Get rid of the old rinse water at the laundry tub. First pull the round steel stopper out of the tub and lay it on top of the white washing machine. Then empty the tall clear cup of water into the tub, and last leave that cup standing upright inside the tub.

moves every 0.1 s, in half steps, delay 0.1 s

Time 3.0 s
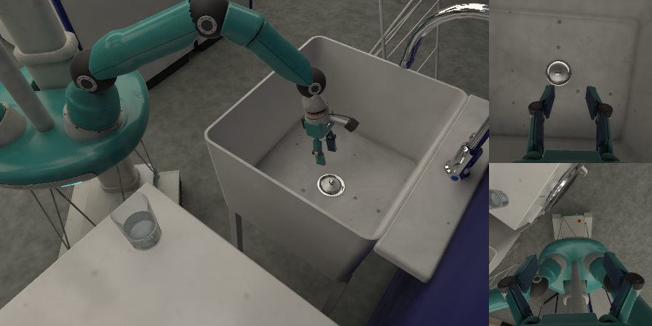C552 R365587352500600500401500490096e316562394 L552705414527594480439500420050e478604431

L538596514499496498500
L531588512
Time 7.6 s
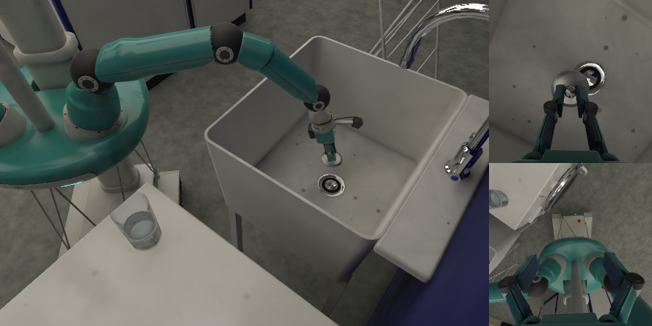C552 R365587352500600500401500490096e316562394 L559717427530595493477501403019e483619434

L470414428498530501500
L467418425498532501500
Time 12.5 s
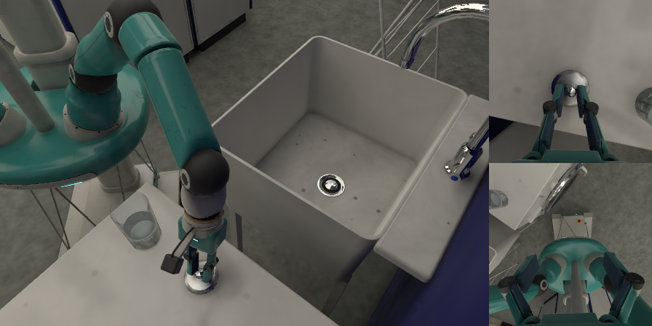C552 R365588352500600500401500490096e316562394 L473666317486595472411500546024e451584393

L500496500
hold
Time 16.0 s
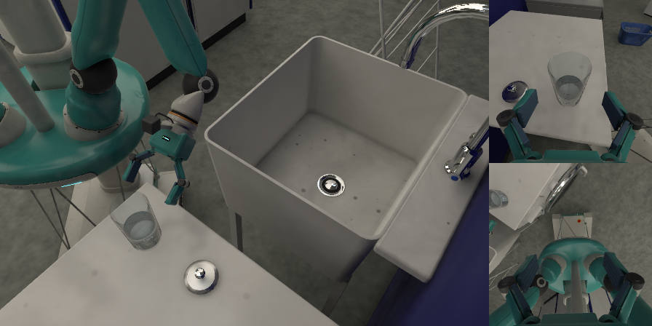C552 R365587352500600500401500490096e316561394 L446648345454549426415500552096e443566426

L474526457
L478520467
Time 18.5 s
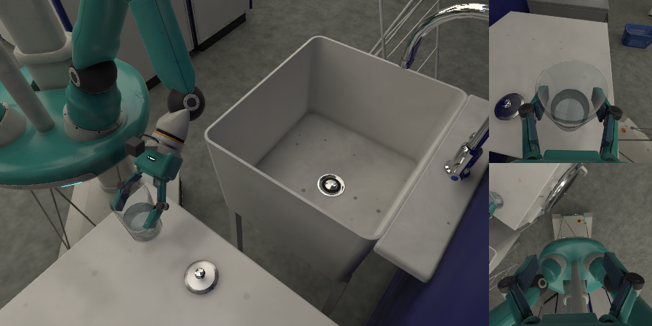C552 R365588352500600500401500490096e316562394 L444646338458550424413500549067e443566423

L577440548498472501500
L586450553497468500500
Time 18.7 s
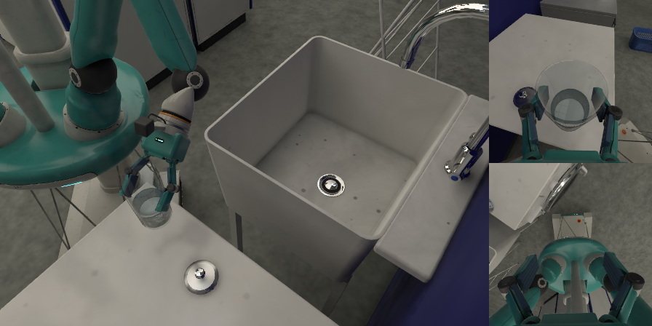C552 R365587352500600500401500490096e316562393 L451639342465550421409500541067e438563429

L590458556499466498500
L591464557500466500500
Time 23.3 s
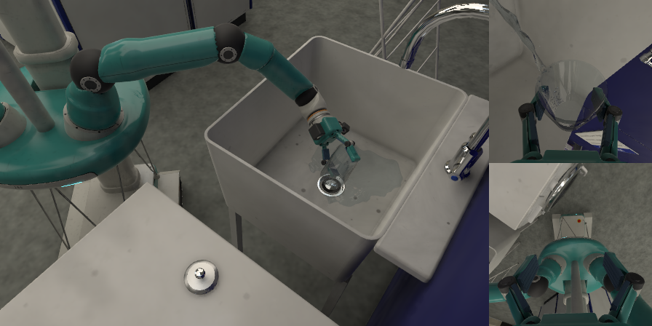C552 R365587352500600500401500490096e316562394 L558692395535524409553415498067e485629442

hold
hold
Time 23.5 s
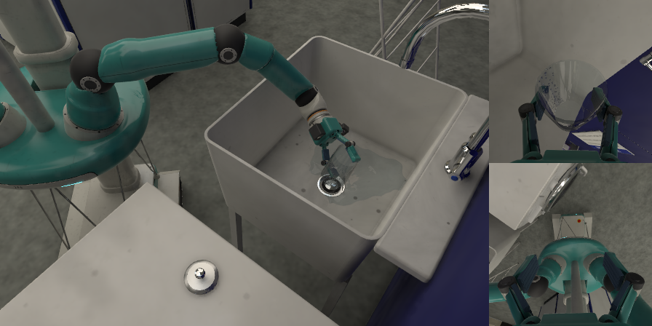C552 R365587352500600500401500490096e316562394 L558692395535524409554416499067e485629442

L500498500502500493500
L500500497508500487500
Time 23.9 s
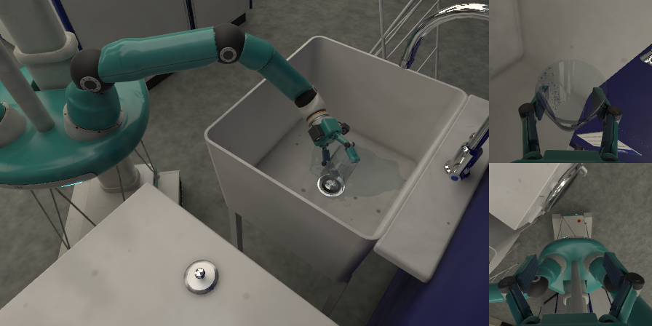C552 R365587352500600500401500490096e316562394 L558692394536525410548413495067e485629442

L502506493519502469500
L504506492521502467500
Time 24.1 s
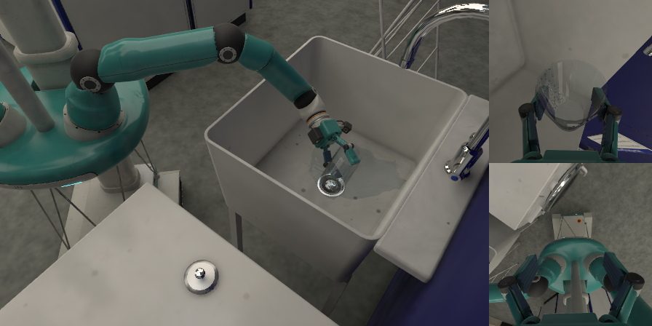C552 R365587352500600500401500490096e316562394 L559693394538526411538408489067e485628441

L506506491521504467500
L504508492521504467500
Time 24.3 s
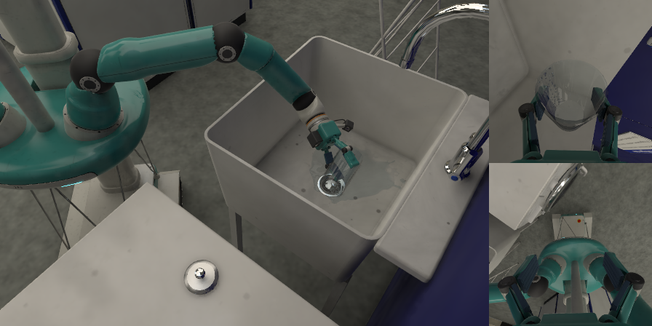C552 R365587352500600500401500490096e316562394 L560695392541529413523405480067e485627440

L504508492521502467500
L504506492522502469500
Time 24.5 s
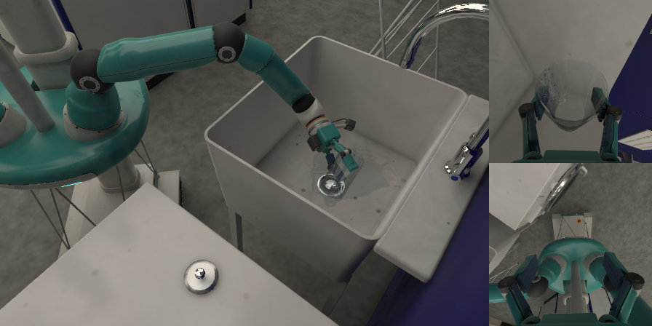C552 R365587352500600500401500490096e316562394 L560696392543530415514405474067e485626439

L504506492522504469500
L504508492523506471500
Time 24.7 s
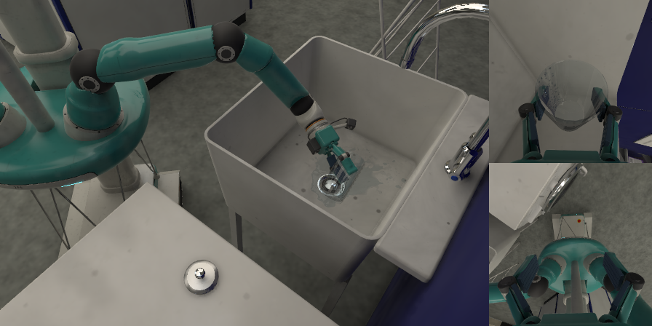C552 R365587352500600500401500490096e316562394 L560697391546532417503406466067e485625438

L504510492525506470500
L505508494525504470500
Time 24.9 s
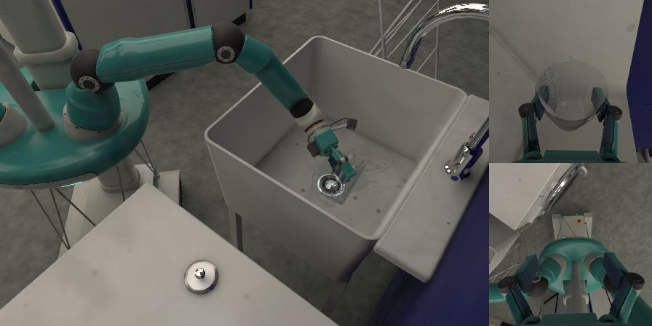C552 R365587352500600500401500490096e316562394 L561698390547534419491410458067e485625437

L505510494523504471500
L504510492524506472500
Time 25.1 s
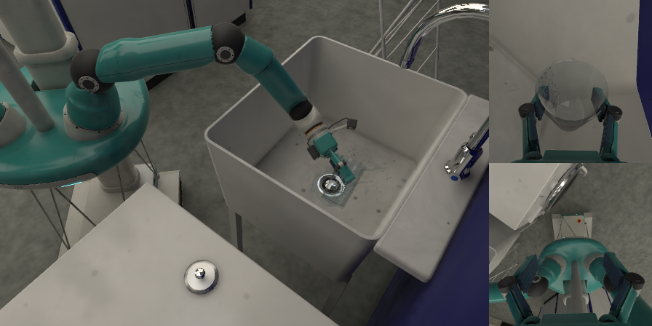C552 R365587352500600500401500490096e316562394 L562700389551536422478417448067e485625436

L503512490526506471500
L504510492526506471500
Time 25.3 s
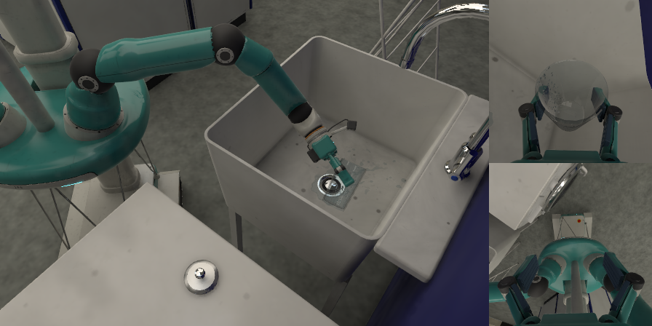C552 R365587352500600500401500490096e316562394 L562701388553537424468426441067e485624434

L504512492527506473500
L504514492528506474500
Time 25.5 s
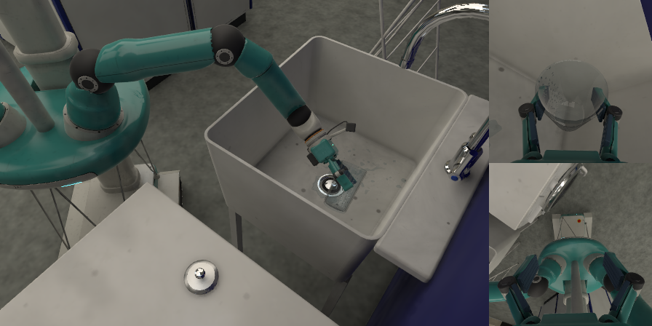C552 R365587352500600500401500490096e316562394 L563703387555539426459436435067e485624433

L504516492528508474500
L504518492528508474500
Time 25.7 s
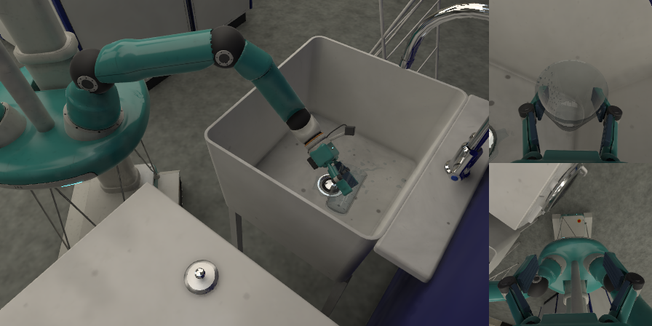C552 R365587352500600500401500490096e316562394 L563705386557542429452447430067e485625432

L506520491528508474500
L505522489529508476500
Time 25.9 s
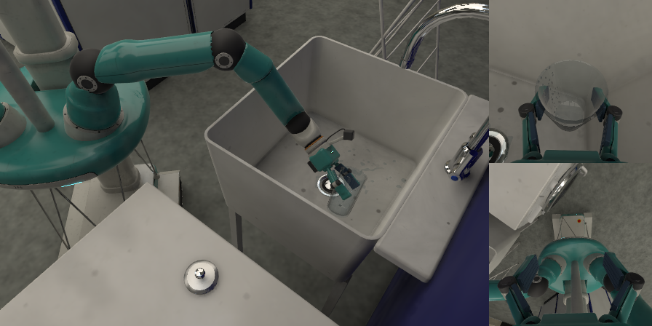C552 R365587352500600500401500490096e316562394 L564708385559543432445460427067e485626430

L506528491529508476500
L506536491531508478500
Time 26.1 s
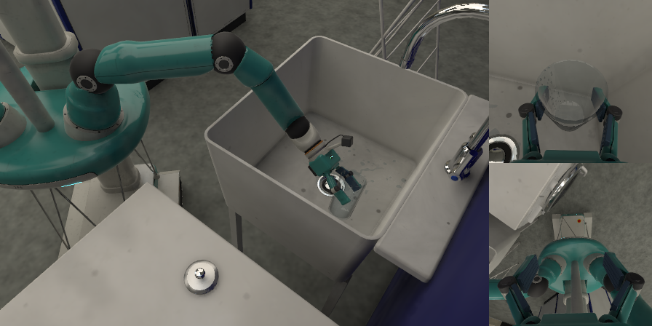C552 R365587352500600500401500490096e316561394 L564711384561545435440473425067e485628429

L504544492529508479500
L502552493526506481500
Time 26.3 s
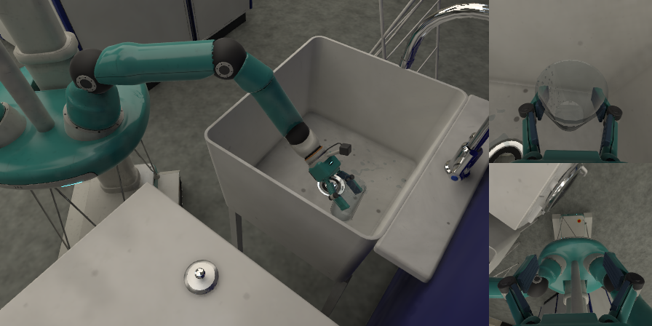C552 R365587352500600500401500490096e316562394 L565714383562547437436483425067e485629428

L504556495519504486500
L502556496513504491500
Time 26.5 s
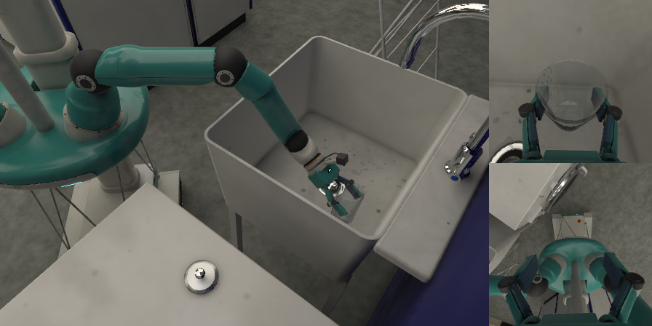C552 R365587352500600500401500490096e316562394 L565721382564548440434494425067e485633426

L502544499506502495500
L500528500
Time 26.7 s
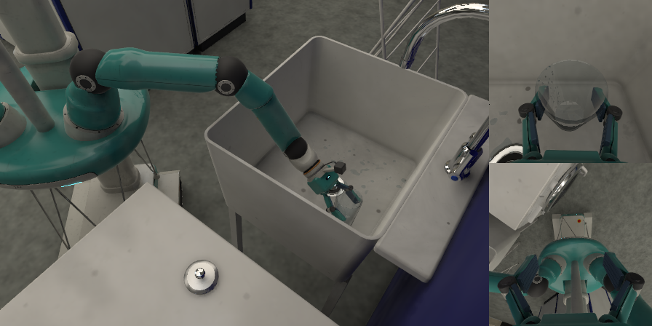C552 R365587352500600500401500490096e316562394 L565728382564549441433500426067e485642425

L498510501502500499500
L498502501
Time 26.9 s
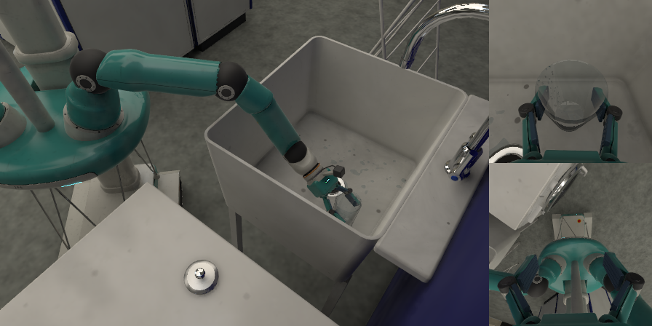C552 R365587352500600500401500490096e316561394 L565729382565549441433500426067e485643425

hold
hold
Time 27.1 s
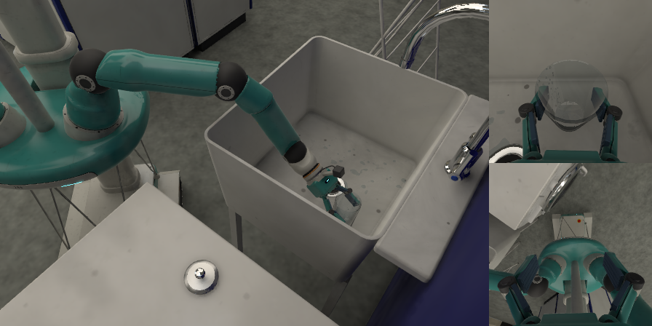C552 R365587352500600500401500490096e316561394 L565729382565549441433500426067e485643425

L498500501
L498498501500500500529
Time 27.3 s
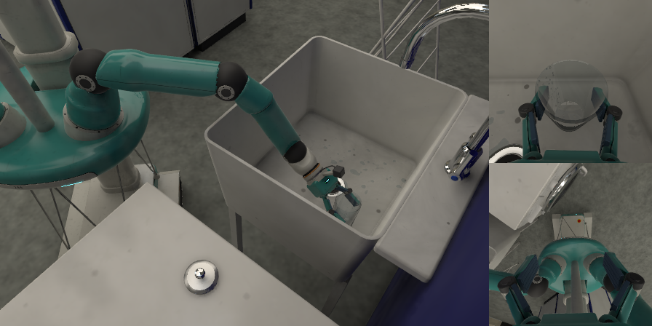C552 R365587352500600500401500490096e316561394 L565729382565549441433500426067e485643425

hold
hold
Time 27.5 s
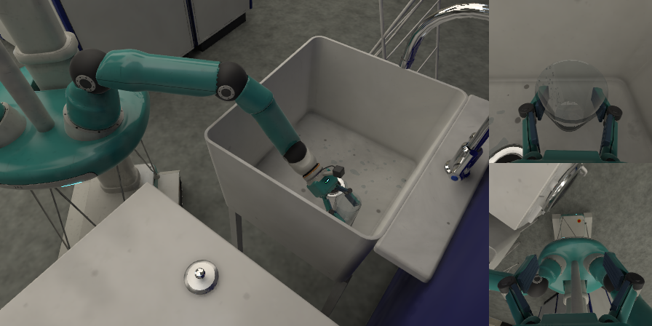C552 R365587352500600500401500490096e316562394 L565729382565549441433500426069e485643425

hold
hold
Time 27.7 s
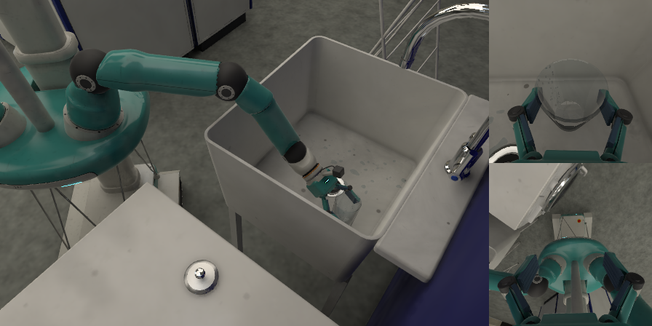C552 R365587352500600500401500490096e316562394 L565730382565549441433500426095e485643425

hold
L498494501
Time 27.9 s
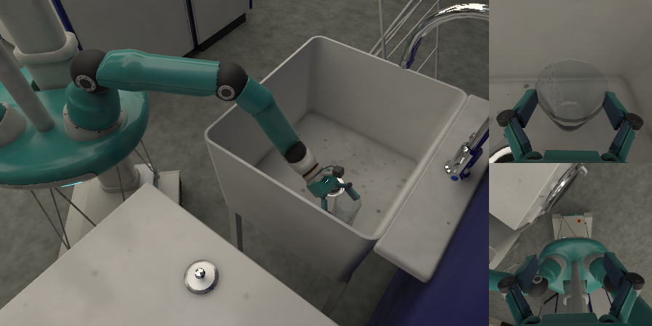C552 R365587352500600500401500490096e316562394 L565730382565549441433500426096e485643425

L493488508
L485478516
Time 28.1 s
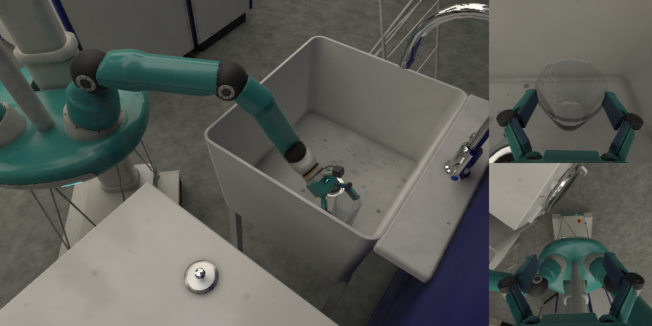C552 R365587352500600500401500490096e316562394 L565729382565549441433500426096e485643425

L476462525
L472446530
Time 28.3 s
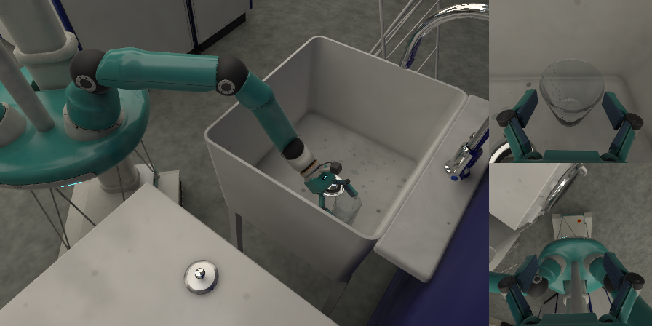C552 R365587352500600500401500490096e316562394 L562725385565549442433500426096e486637427

L474424532500498500500
L478408531
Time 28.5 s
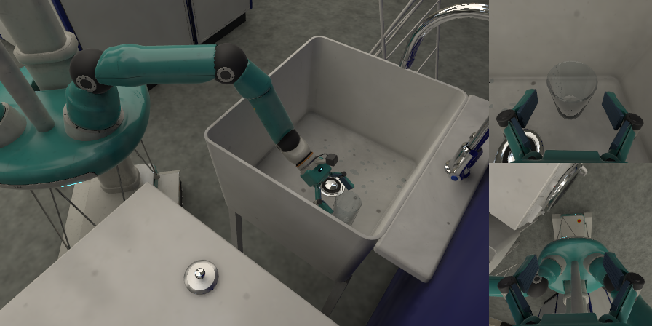C552 R365587352500600500401500490096e316562394 L560721388565549442433500426096e486633428

L488396524499498498500
L495394516499496498500
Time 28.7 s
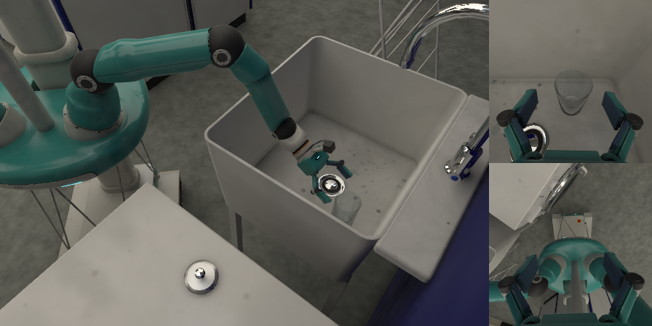C552 R365587352500600500401500490096e316562394 L558710391566549443434501425096e484622430

L501392512497496500500
L507392510497496500500
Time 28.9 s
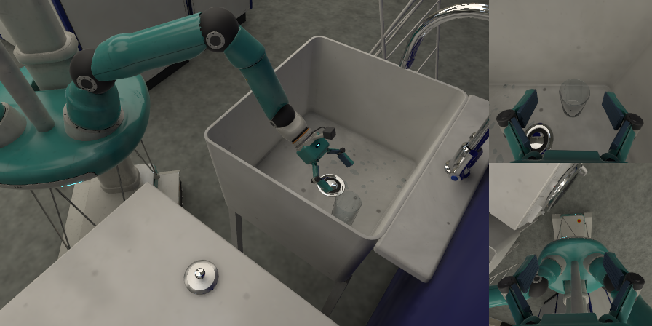C552 R365587352500600500401500490096e316562394 L557696393567548444436500423096e480608431

L510396507499496498500
L512400503
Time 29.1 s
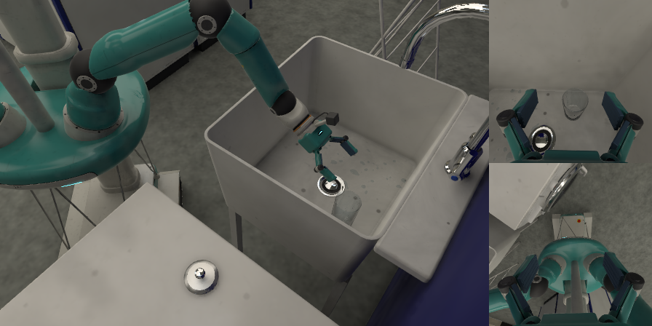C552 R365587352500600500401500490096e316562394 L559685393569547444437500422096e476600432

L511414502499498498500
L513430501499496498500
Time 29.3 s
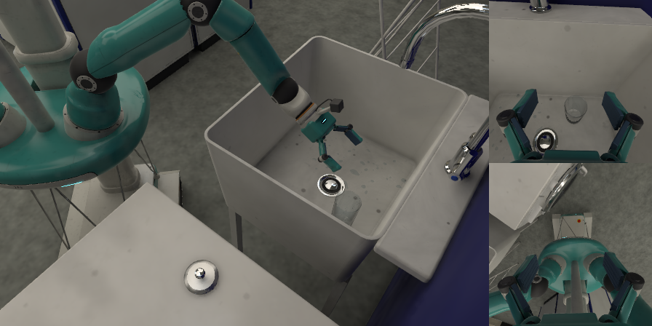C552 R365587352500600500401500490096e316562394 L560676394569546445438500422096e473594432

L510450500
L507464500
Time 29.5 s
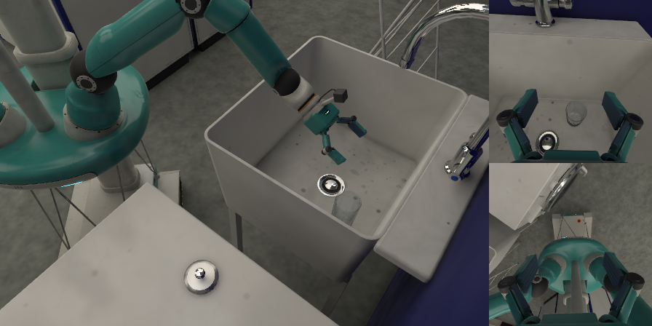C552 R365587352500600500401500490096e316562394 L561670394570546446439500421096e471591432

L503482500
L500492500
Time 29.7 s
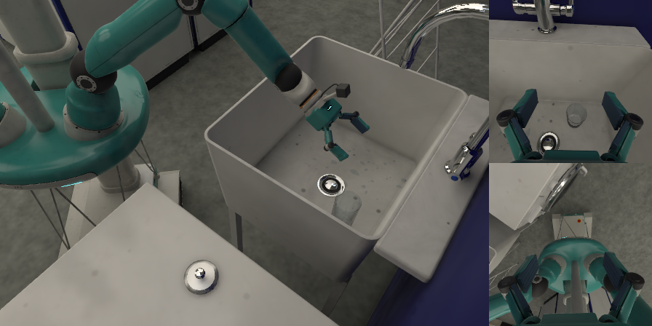C552 R365587352500600500401500490096e316562394 L561669394570546446439500421096e471591432

hold
hold
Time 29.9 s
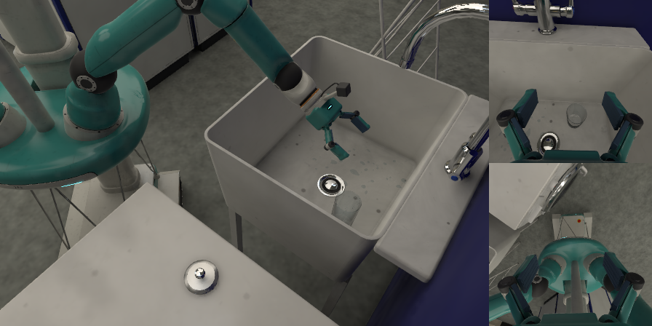C552 R365587352500600500401500490096e316562394 L561668394570546446439500421096e470590432

hold
hold
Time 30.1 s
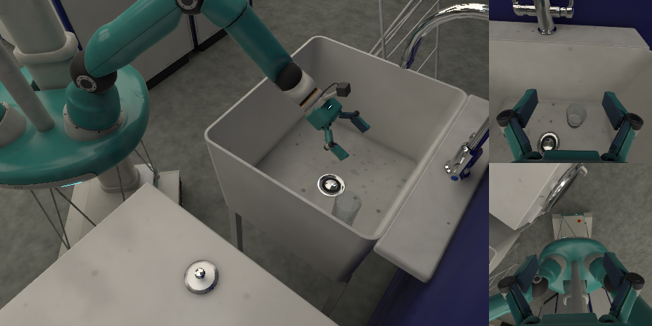C552 R365587352500600500401500490096e316562394 L561668394570546446439500421096e470590432

hold
hold
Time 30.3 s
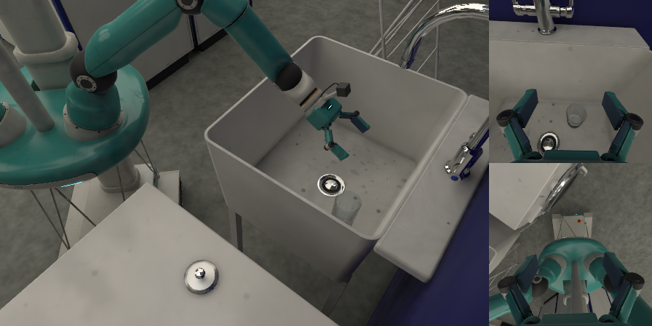C552 R365587352500600500401500490096e316562394 L561668394570546446439500421096e470590432

hold
hold
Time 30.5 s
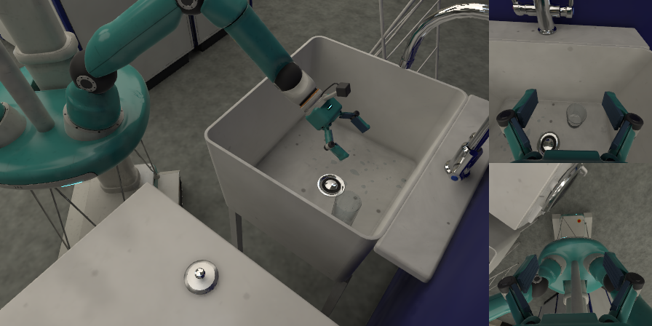C552 R365587352500600500401500490096e316562394 L561669394570546446439500421096e470590432

hold
hold
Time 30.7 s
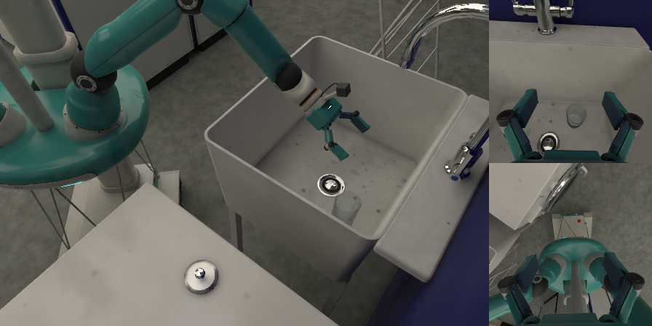C552 R365587352500600500401500490096e316562394 L561669394570546446439500421096e470590432

hold
hold
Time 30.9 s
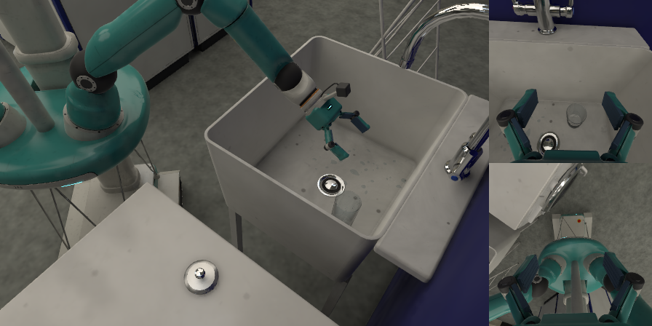C552 R365587352500600500401500490096e316562394 L561669394570546446439500421096e470590432

hold
hold
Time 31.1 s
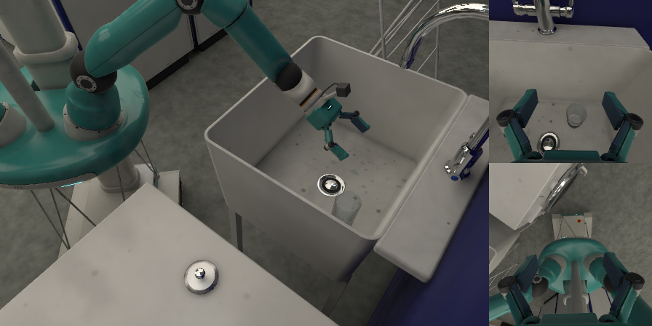C552 R365587352500600500401500490096e316562394 L561669394570546446439500421096e470590432

hold
hold
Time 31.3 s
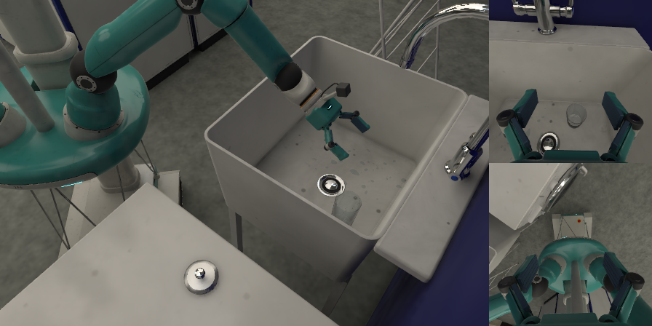C552 R365587352500600500401500490096e316562394 L561669394570546446439500421096e470590432

done
